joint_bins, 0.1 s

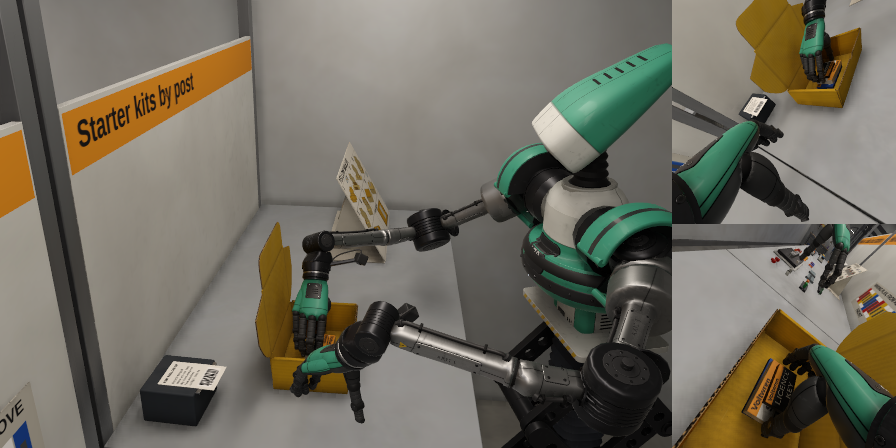R joints 54 26 -44 74 77 -75 -50, 557 -85 45, 0 1 -100, 22 98 1, 88, tips 15 -5 124, 21 98 126, 4 97 125, -13 96 121, -27 94 107. L joints 70 57 -61 89 92 -64 -25, 558 238 138, -1 0 -100, -64 77 1, 96, tips 15 12 123, 21 -106 124, 4 -106 125, -13 -107 122, -27 -102 103. Torso joints 297. Base. Camera 648 1073 809, -10 -92 -38, -99 11 0

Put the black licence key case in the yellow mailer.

130 129 129 130 128 126 130 243 128 129 128 128 128 128 128 128 128 128 128 128 128 128 128 128 128 128 128 128 128 128 255 128 128 128 128 128 128 128 128 128 128 128 128 128 128 128 128 128 128 128
